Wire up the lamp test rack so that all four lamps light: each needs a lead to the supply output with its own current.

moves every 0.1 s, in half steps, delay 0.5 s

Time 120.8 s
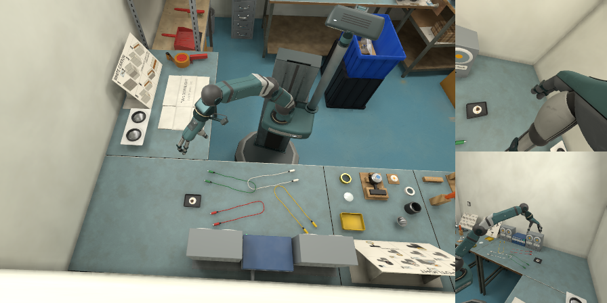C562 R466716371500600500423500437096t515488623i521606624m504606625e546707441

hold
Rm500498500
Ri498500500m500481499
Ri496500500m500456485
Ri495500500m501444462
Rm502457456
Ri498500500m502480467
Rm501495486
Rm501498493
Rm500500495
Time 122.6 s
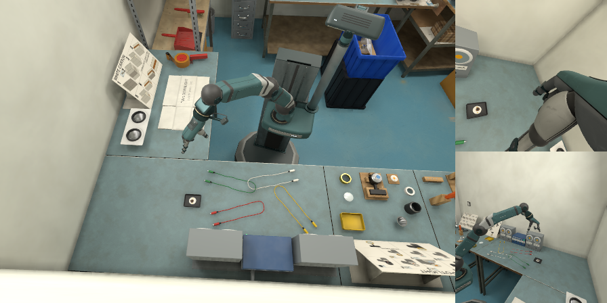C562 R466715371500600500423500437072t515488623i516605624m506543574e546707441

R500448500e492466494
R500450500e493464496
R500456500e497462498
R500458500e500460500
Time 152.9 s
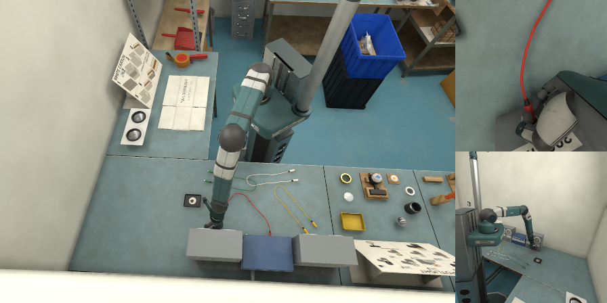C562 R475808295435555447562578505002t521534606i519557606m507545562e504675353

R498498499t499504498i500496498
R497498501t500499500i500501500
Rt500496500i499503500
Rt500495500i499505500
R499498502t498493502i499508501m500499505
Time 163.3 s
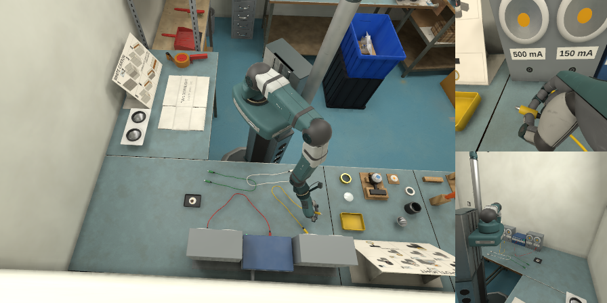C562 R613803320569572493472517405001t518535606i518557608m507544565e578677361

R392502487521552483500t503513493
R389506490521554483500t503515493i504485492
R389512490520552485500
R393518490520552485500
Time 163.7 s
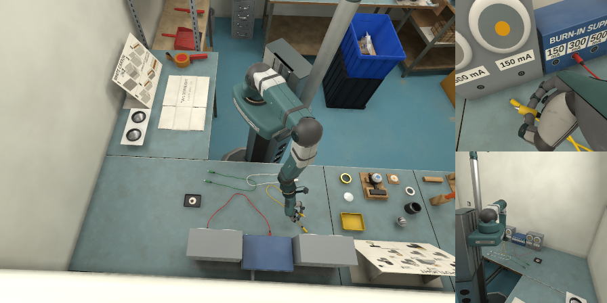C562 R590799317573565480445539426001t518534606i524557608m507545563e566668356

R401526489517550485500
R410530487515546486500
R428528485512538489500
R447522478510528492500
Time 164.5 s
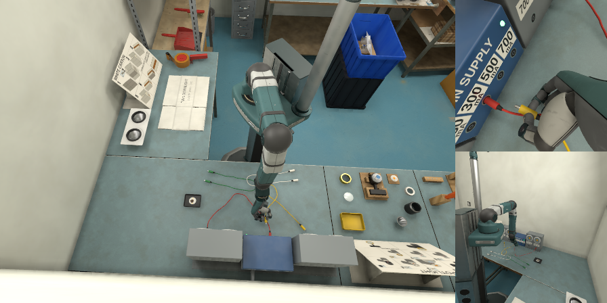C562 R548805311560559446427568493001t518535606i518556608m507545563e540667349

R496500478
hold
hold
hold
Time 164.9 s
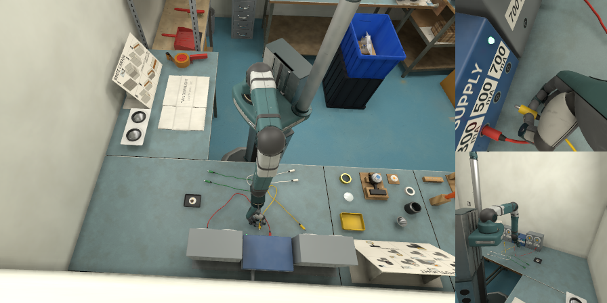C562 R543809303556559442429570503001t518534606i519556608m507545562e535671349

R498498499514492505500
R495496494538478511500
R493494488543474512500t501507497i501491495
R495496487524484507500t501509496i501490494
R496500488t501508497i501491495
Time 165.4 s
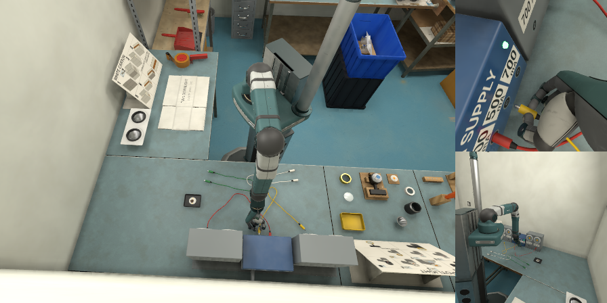C562 R542809300556559442429570503001t519534606i520556608m507545562e535672348

R498500489t501506498i501492496
R498498489500500500500
R497498491i500492495
R498500492
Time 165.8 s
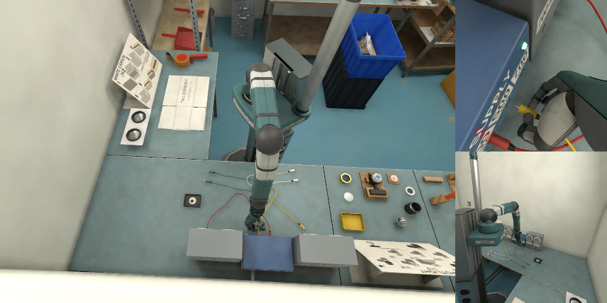C562 R541809299558572461424565507001t519534606i520556608m507545562e534669349

R499500494t502508497i501492495
Rt503510495i502491494
Rt503511494i503489493
Rt503513493i503488492
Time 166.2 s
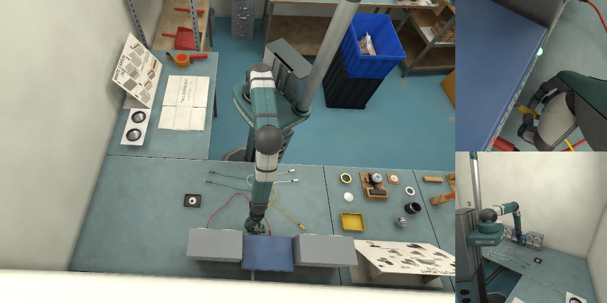C562 R541809297558573465424564508001t518534606i520556608m507545562e533670349

R501500496t502516491i503487491
R500500493i503486491
R500498490
R501498488
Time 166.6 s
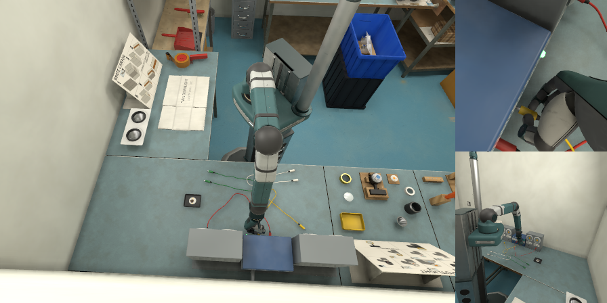C562 R541808296558573465424564508002t518534607i519556608m507545562e533670349

R500498486
R501500484
R500500483
R501498481
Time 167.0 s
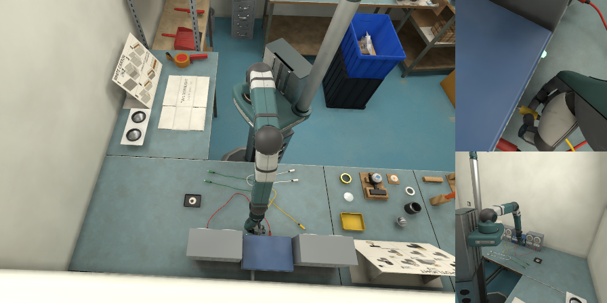C562 R541808296558573465424564508001t517534606i519556608m507545562e533670349

R500498483
R500498486
hold
hold
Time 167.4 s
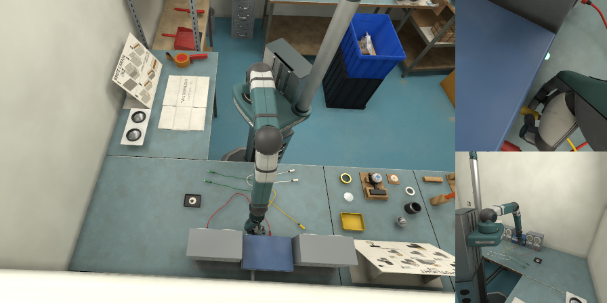C562 R541808295558574465424564508001t516535606i519556608m507545562e533671349

R499500494t502508496i501492495
R499500502t501500500i500499500
Rt500498500i500502500
Rt500495501i500504500
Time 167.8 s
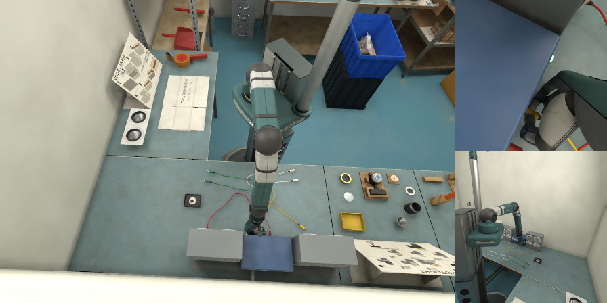C562 R541808294558574465424564508001t515535606i519556608m507545562e533671349

Rt500494498i499510499m500499503
R499498502t501492499i499510499m500499506
R494490513t501497500i499506500m500500507
R488478525500502500500m500500506
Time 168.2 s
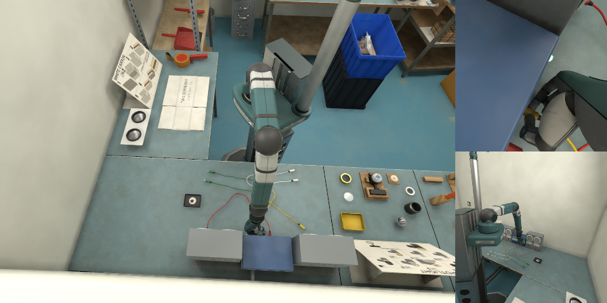C562 R541808294558573465424564508002t516534606i518556608m507545562e533671349

R488468535500504500500t501502501m500500506
R492462540500502500500m500499505
R510456546493488503500
R531456547485474504500
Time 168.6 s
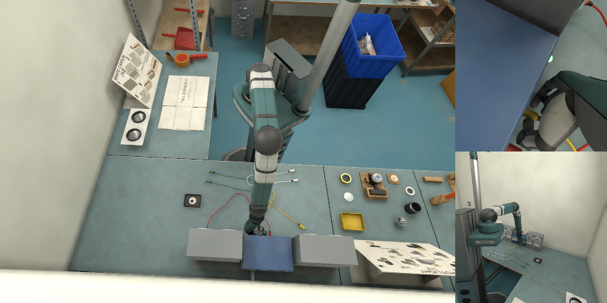C562 R540808294558573465424564508013t516527605i518566607m507544566e533671349

R555472533477460509500
R575490515470448511500
R586506508468444515500
R591512509465444515500
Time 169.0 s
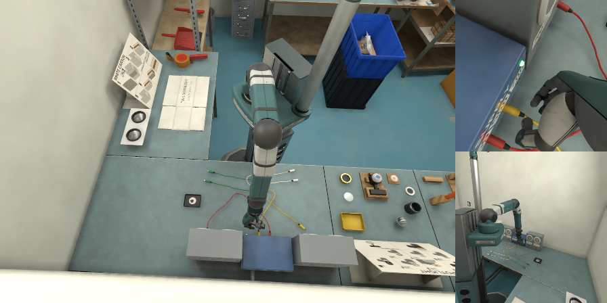C562 R538801302558573464424564508012t517528606i517567608m507544573e532663350

R589518507465444515500
R586524505464446517500
R584534504462448517500
R583540506462450517500
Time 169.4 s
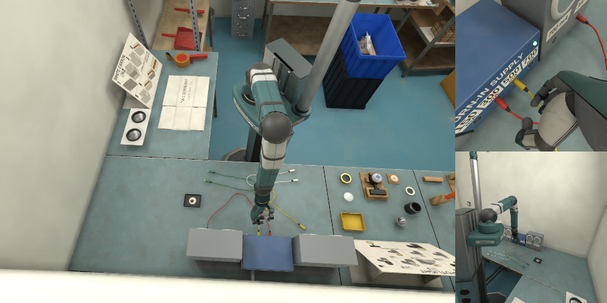C562 R551796308563572470422556471012t517528606i517567608m507543574e538656352

R576540508464456517500
R566534509468462515500
R550528508473472511500
R535520505481482506500
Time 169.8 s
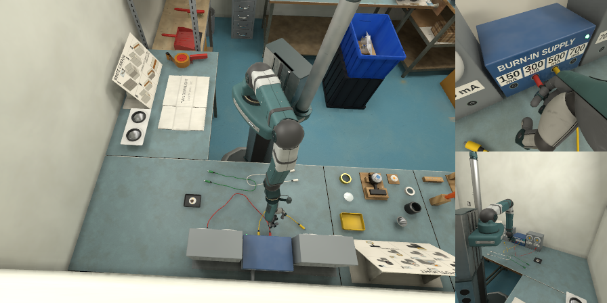C562 R569800309564574478437534430012t517528606i517567608m507543574e549664351

R519510503491490503500
hold
hold
hold
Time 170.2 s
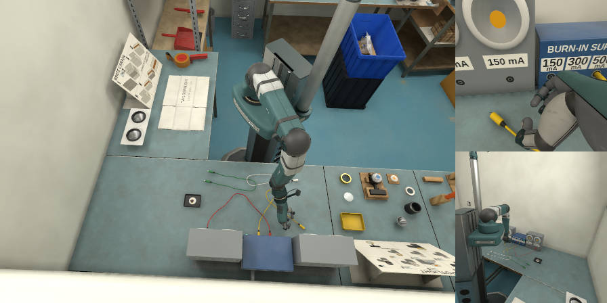C562 R584808311561576479460507409012t517528606i517567608m507543574e559678352

R518508491500498500500t500498500i500502500
R536516483500494500500
R542522480500494500500
R540520481500494500500
R530518484500496500500
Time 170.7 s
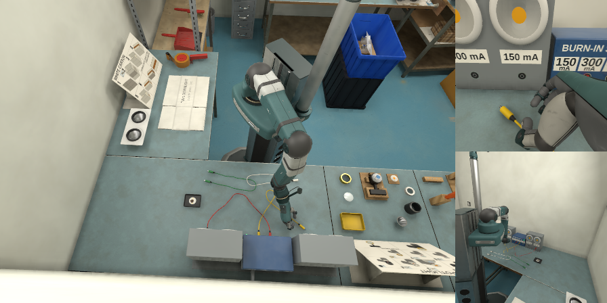C562 R587810311560577478465500406012t517528606i517567608m507543574e562684353

R518516491
R509518494500498500500
R502520497
R499512497
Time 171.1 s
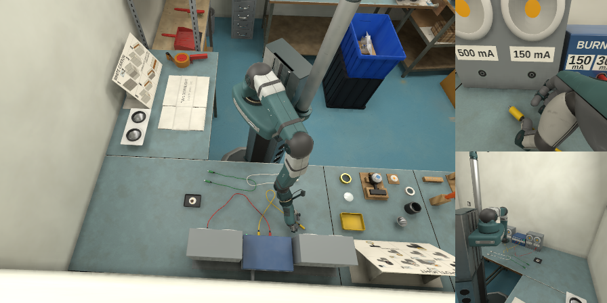C562 R593813309561576480468501405015t517526606i517568608m507543574e565687354

hold
hold
R500504500500500500500t500505500i500495500
hold
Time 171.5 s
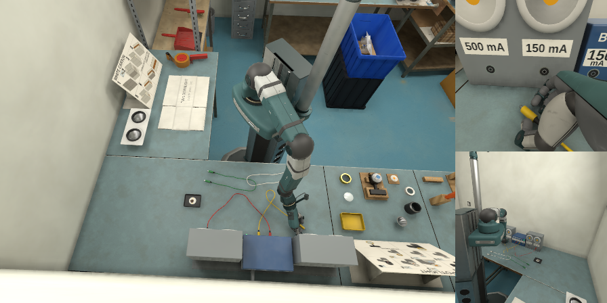C562 R598817306562576482471501404015t517526606i517568608m507543574e566691355

hold
R499504502i500496500
Ri500496500
Rt499498500i500496500
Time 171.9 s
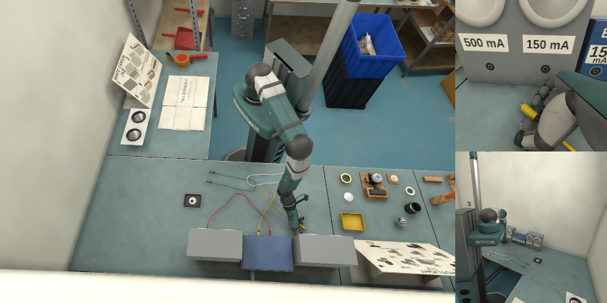C562 R598818306562577481471500404015t518526606i518568607m507543574e566693355

Rt499496500i500496501
Ri500496501
Ri500496501
Ri500495500
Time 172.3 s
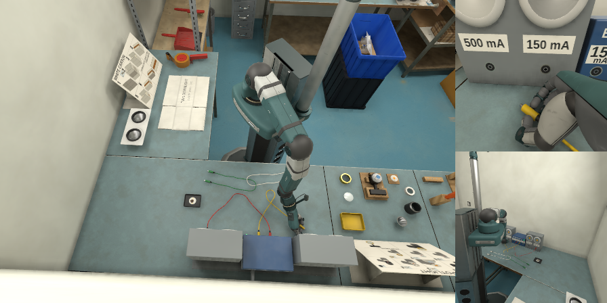C562 R598818305562576481471500404007t518531606i518562607m507543574e566693355

Ri501495500
Ri501495500
R499494504t500505499i501496498m500500499
R499478504t500511496i501492494m500500497
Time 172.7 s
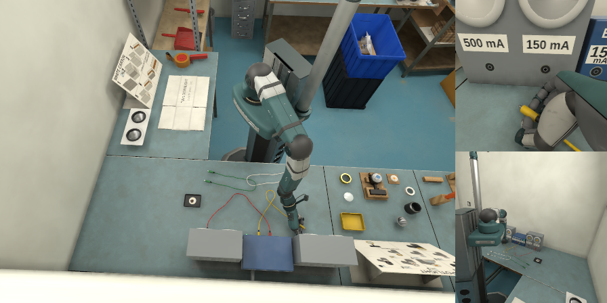C562 R598818305562576481471500404008t518528606i518558608m507543574e566693355

R503466499503504495500t501514495i502491493
R507470500508510488500t501507497i502493495m500500497
R512480501513518480500t500502498i501494495m500500497
R516488501521524473500m500500497
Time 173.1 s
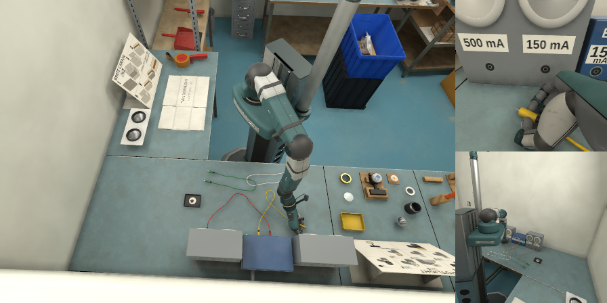C562 R598818306562577481471500404006t518527606i519553608m507543574e566693355

R520490499526530469500m500500497
R523490501528532466500m500500497
R525490502530534467500
R523492501529534469500t501503498i502492495m500500497
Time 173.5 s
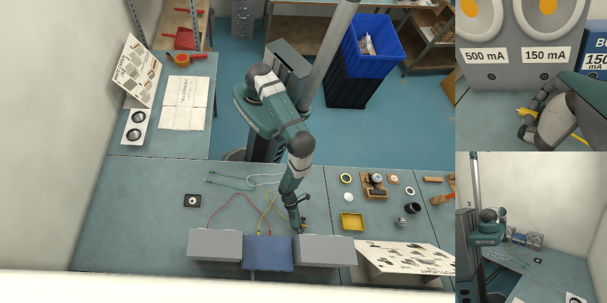C562 R599812306565574481466506406001t518533606i519555609m507543571e567687355

R525492502529534469500t500501499i501493496m500500497
R527494504529536469500t501503498i502492495
R527494504530538470500t500502498m500501498
R527496506531538473500t500504498i502491495
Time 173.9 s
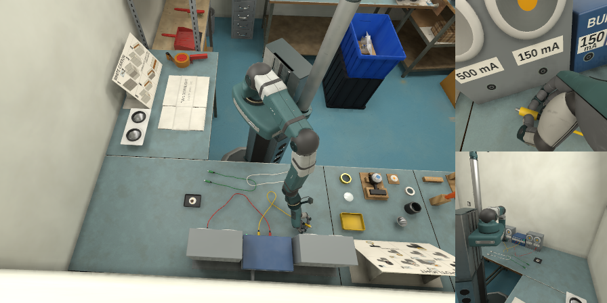C562 R604810306577560478451533419002t518532605i519555608m507544567e569684356

R530498506531538473500t500505497i501489494
R531500504530538474500t500507496i501488492
R528500505527538477500t501508495i501486490
R525500505525534481500t502507495i498488491
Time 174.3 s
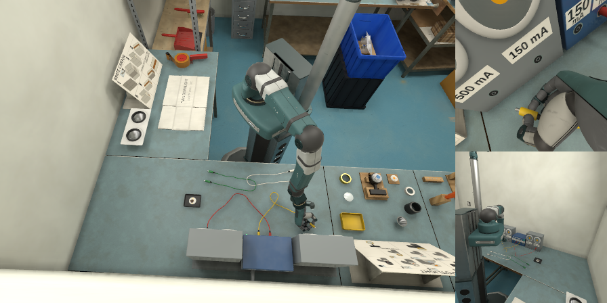C562 R610808306583546467444564447002t518533606i520555608m507544563e574681358

R522500500521530483500t502505495i500488492
R518500491516524487500t501500498i501492495m500501499
R512502479510518492500i502493495
R505502467505512496500
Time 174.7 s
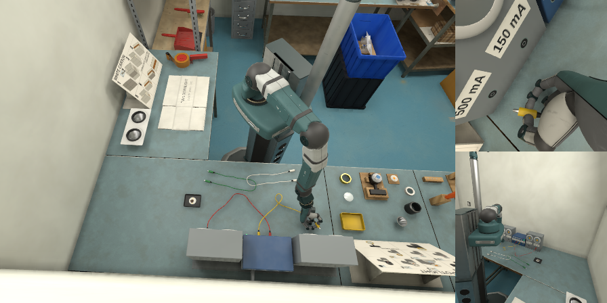C562 R616807306579538453448583479002t517533607i521555608m507545563e578680361

R499502463503508499500
R498502464
R498502474500502500500
R499502487
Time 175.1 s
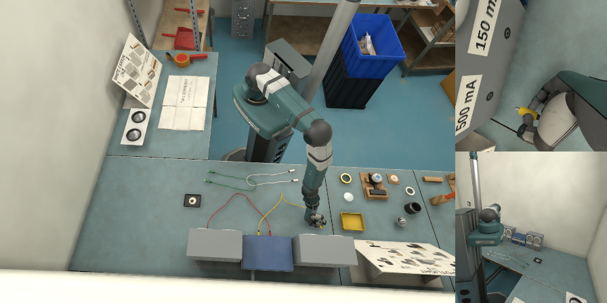C562 R620807305574537444454589497002t519533606i519555608m507545562e580680362

hold
hold
hold
R498498499
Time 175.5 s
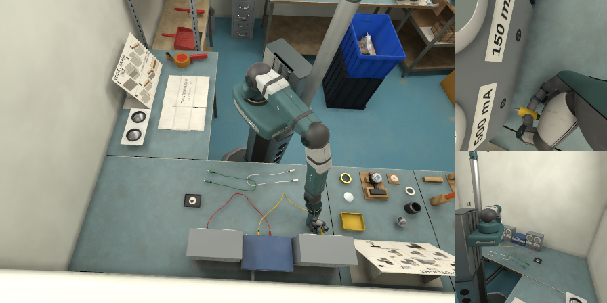C562 R620808297572538441454589501003t519532606i520555607m507546562e579682361

R497498493502500501500
R497500491
R498500489501500503500
R499500487
R499498487
R499498487
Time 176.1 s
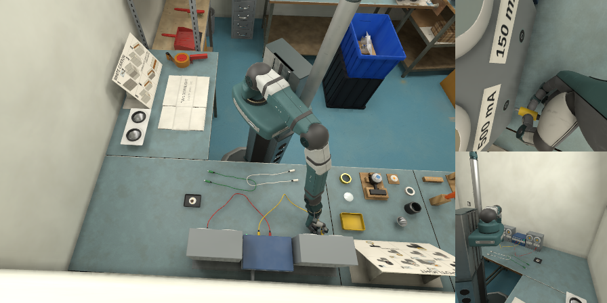C562 R620808296571537441454589502003t519532606i520555607m507546562e578683361

R498500489
R498500492
R500500493t500504498i500492496m500500501
Rt501505497i501491495
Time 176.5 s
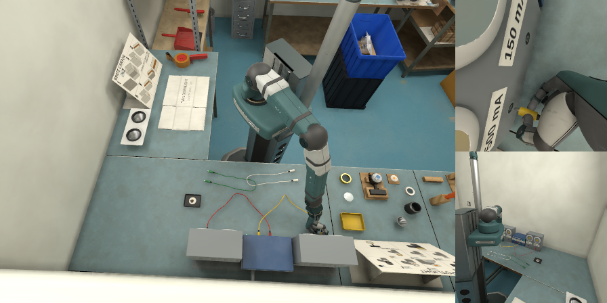C562 R619808294571539441453588502003t519532606i520555607m507546562e577684361

Rt501507496i501490494
R499500497502500501500t502508495i503488492
Rt501509494i501486490
Ri501485489
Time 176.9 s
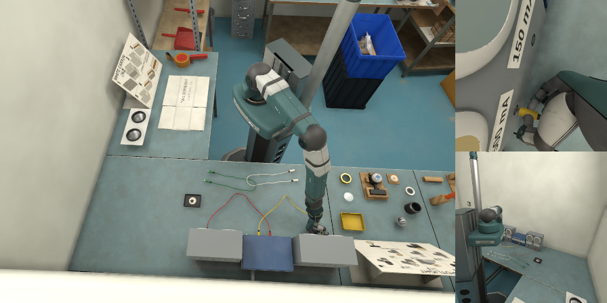C562 R619808292571539441453588502003t518532606i520555607m507546562e577685360

Ri503485490
Rt501510493i503486490
R501500496500500500500
R501498491
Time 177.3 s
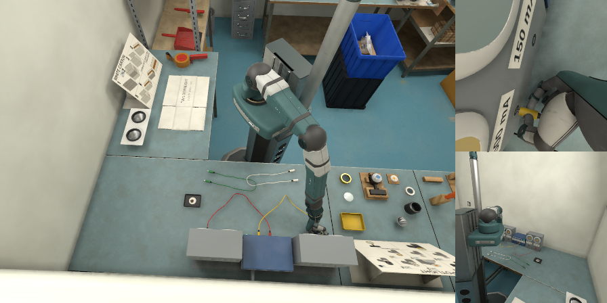C562 R619808292570540441453588502002t518533606i521556608m507546563e577685360

R501498488
R502498487
R501498484500500500500
R502498482
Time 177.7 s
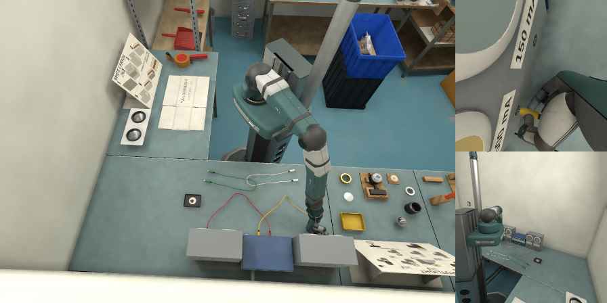C562 R619808292570540441452588503002t517533606i519556608m507546563e577685360

hold
R502500487500500500500
hold
hold
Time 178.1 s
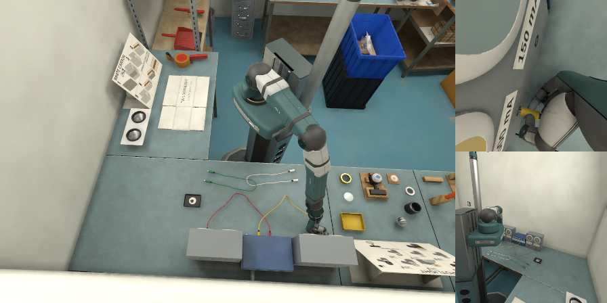C562 R619808291570540441452588502002t516534606i519556608m507546563e577685360

hold
hold
hold
R502500494
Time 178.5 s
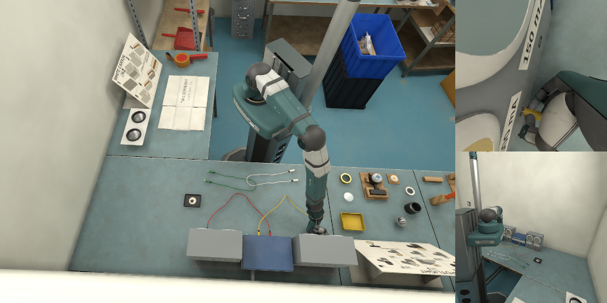C562 R619808290570540442452587502002t515534606i519556608m507546563e576686360

R501500496
R501498498
R502498501
R501500503500498500500
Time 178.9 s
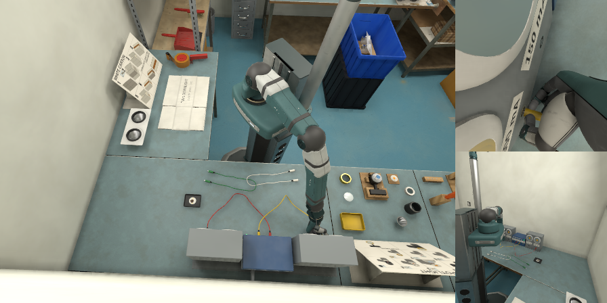C562 R619808289570540441452587502001t515534606i519556608m507546563e576686360

hold
hold
Rt502505496i502488493
Rt501501498i501492496m500500499
Ri501493496
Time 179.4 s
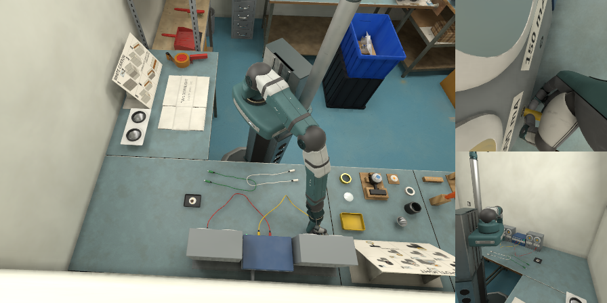C562 R619808289570540441452588503002t516534606i519556608m507546563e576685360

Rt501501498
Ri501495497
Rt500501499i500498499
Rt500499500i500501500
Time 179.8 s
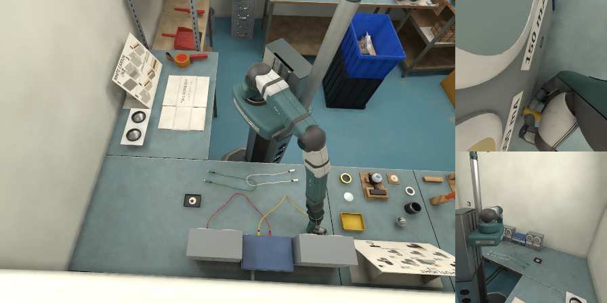C562 R619808289571541442451587502002t516534606i519556608m507546563e576685360

Rt500497500i500503500
R502500501t499495501i499505500
R503500507t500494501i499509499m500499505
R502500511t500498501i499507500m500498507
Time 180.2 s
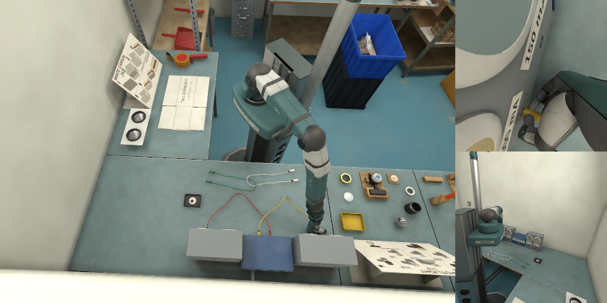C562 R619808289571541442451587502002t517533606i519556608m507546562e576685360

R501498513t501501500i500503500m500500507
R501498513500498500500m499500506
R500500510m499500505
Rm500499504
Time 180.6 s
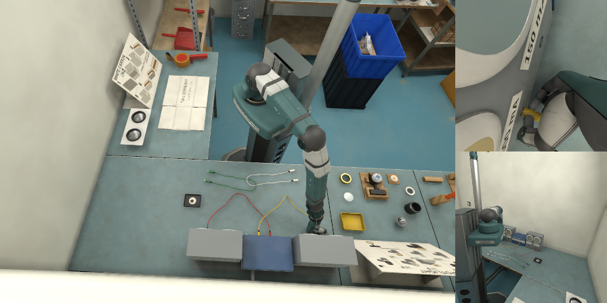C562 R619808290571541442451587502007t517530606i518558608m507546562e576685360

Rm500499503
hold
Rt500505500i500495500m500500501
hold
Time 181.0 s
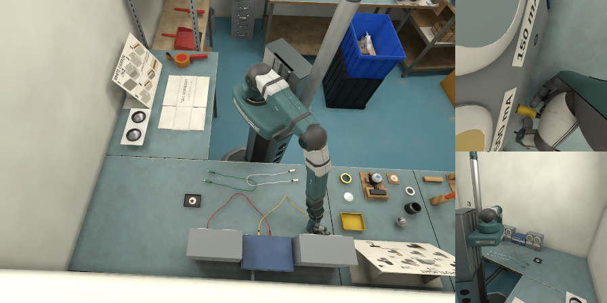C562 R620808292571541442452587502011t517529607i518564608m507545570e577684360

Ri500495500
Rt500501500i501495500
Rt500497500i501495500
Rt500500499i500497499
Rt501507496i501493495m500500498
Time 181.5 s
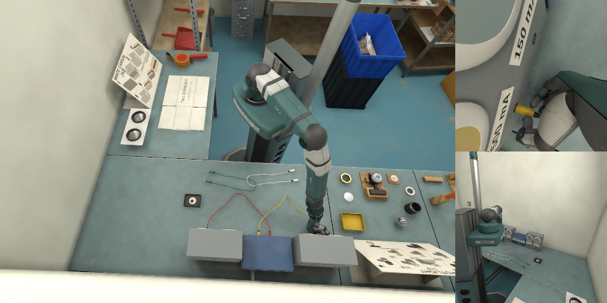C562 R620808293571541443452587502008t517530607i518563608m506543574e577684360

Rt502514493i502489492m500500497
Rt502515492i503488491m500500497
Rt502515492i503486492m500500497
Rm500500497
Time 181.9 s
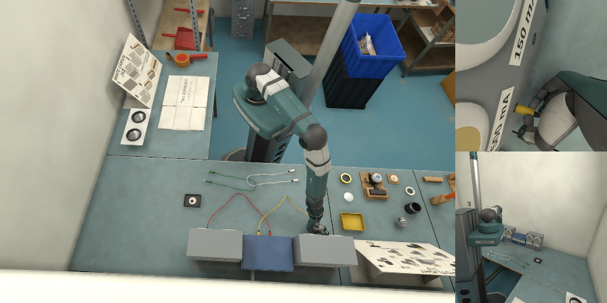C562 R620808293571541443451587502003t517533607i519558609m506543574e577684360

Rm500500497
Rm500500497
hold
Rm500500497
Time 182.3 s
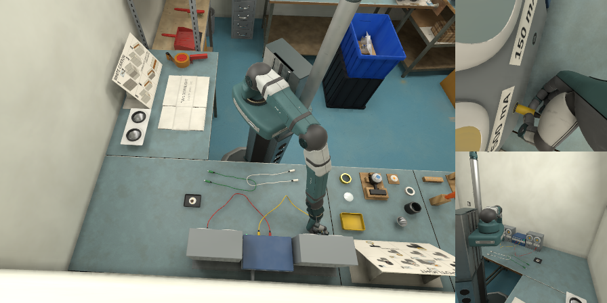C562 R620808293571541443452587502001t518534605i519557607m506543571e577684360

hold
Rm500500497
hold
hold
Rm500501499
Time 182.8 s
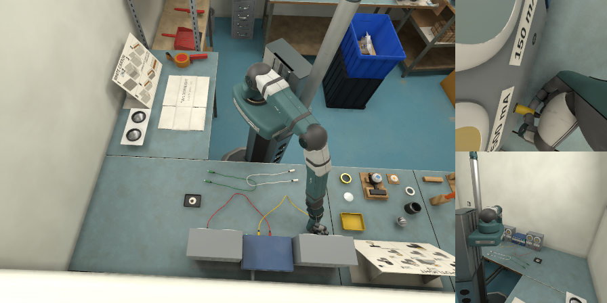C562 R620808293571541443451587502000t518535606i519556608m507544567e577684360

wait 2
R502498501
R503496499
R504496498
R502496494
R501498491
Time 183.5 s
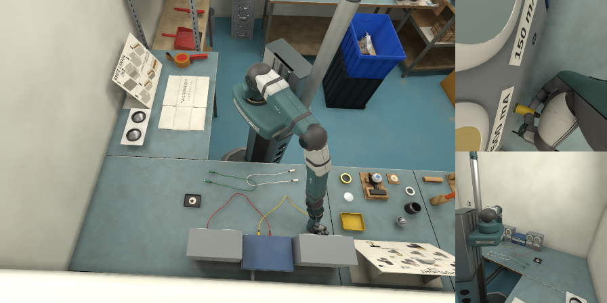C562 R620808293571541443451587502001t518535606i519556608m507544563e577684360

R501496488
R501496484
R502498482500502500500
R501498484
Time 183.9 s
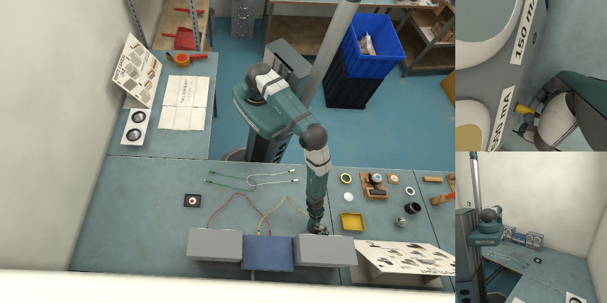C562 R620808293571541443451587502001t518535606i518557608m507544563e577684360

R502498487500502500500
hold
hold
R504498493t502507497i502492496
